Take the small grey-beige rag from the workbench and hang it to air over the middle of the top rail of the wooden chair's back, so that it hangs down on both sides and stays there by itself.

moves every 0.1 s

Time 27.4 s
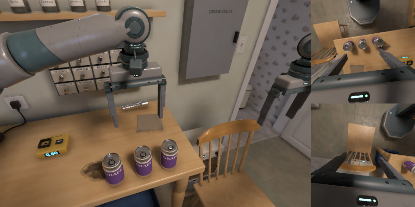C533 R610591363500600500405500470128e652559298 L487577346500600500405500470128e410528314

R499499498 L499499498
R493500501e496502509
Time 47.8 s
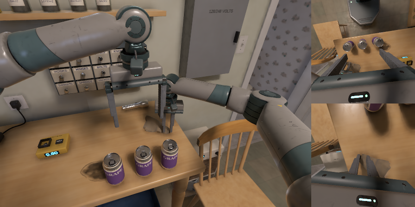C533 R515639399500600500400500503025e587570353 L488577346500600500405500470128e411528314

R498499495500508500500
R498499495500508500500
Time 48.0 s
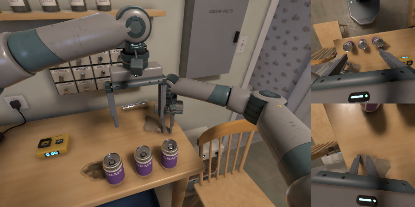C533 R515639398500600500400500508025e587570353 L488577346500600500405500470128e411528314

R498499495500509500500
R499499496500509500500e498497501
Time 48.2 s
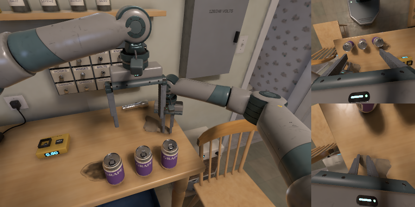C533 R515639398500600500401500513025e587571352 L488577346500600500405500470128e411528314

R499499496500508500500e498497501
R499499497500507500500e497500501
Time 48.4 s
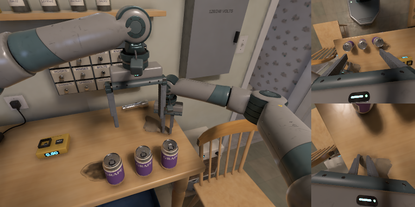C533 R515639397500600500402500518025e587570353 L488577346500600500405500470128e411528314

R499502497500505500500
R499505497500503500500
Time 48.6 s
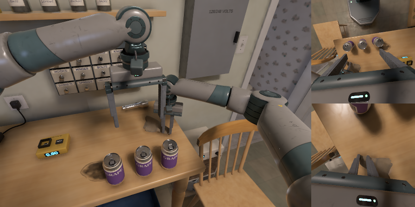C533 R515639397500600500402500522025e587570353 L488577346500600500405500470128e411528314

R499505497
hold
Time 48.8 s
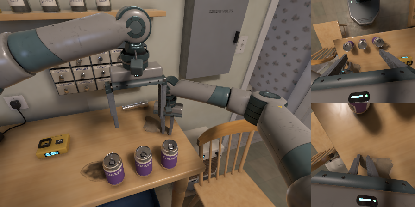C533 R514641397500600500403500523025e587571352 L488577346500600500405500470128e411528314

hold
hold
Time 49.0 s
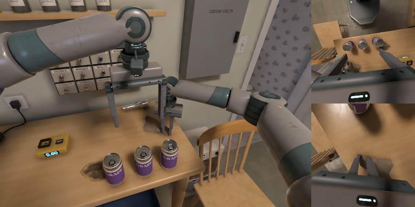C533 R514641397500600500403500523025e587571352 L488577346500600500405500470128e411528314

R499499499500500500475
R498499499
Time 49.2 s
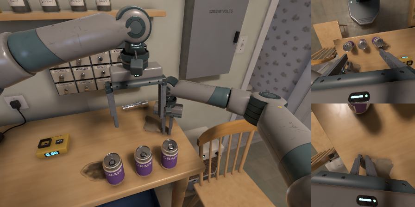C533 R514641397500600500403500523004e587571352 L488577346500600500405500470128e411528314

hold
hold
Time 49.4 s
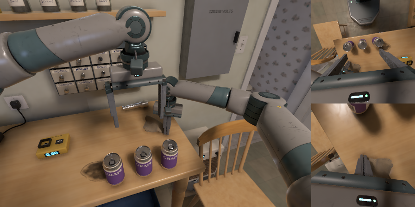C533 R514641397500600500403500523002e587571352 L488577346500600500405500470128e411528314

hold
hold
R499489500501498500500
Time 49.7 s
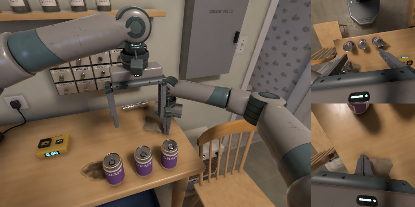C533 R514641397500600500403500523002e587571352 L488577346500600500405500470128e411528314

R499476501502496500500
R499459503504492500500
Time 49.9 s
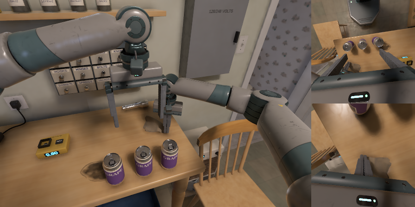C533 R514638397500600501402499521002e587570352 L488577346500600500405500470128e411528314

R499448504505490500500
R500440505506488500500e500469503
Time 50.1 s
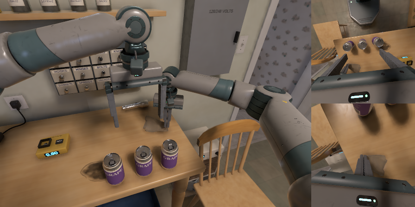C533 R514627398499600505401498513002e588566353 L488577346500600500405500470128e411528314

R500438506506488500500e500468502
R501437506506488500500e501468501
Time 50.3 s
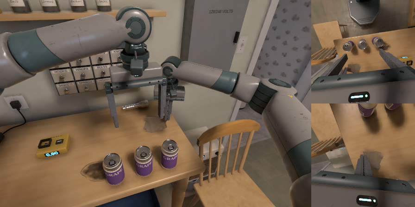C533 R514617400499600509400498506002e589561353 L488577346500600500405500470128e411528314

R501437506506487500500e500469500 Le500501500
R503437507507487500500
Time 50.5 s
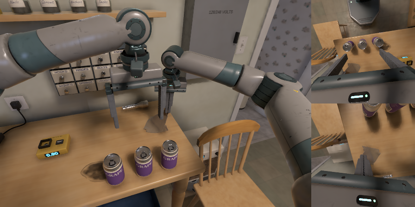C533 R514606401497599512400498498002e590555353 L488578346500600500405500470128e411528314

R504436508507487500500
R506436508506488500500
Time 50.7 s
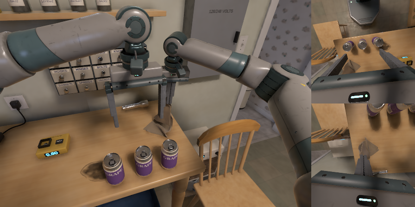C533 R515594403496599516401498490002e590549352 L488577346500600500405500470128e411527313

R507437508506488500500
R508439508506488500500
